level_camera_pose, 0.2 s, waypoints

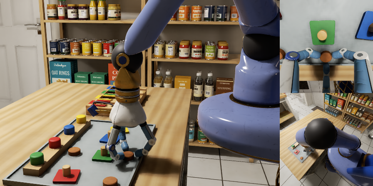R -29 367 712, 0 100 0, 66 0 75, 34, tips 0 -25 132, 21 12 133, -21 12 133. Base. Camera 384, 0 27 96, 100 0 0
R493592428500600500566500575034t500500500i500500500m500500500 B500500500

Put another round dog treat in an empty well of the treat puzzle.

R493592428500600500566500575022t500505500i496498500m504498500
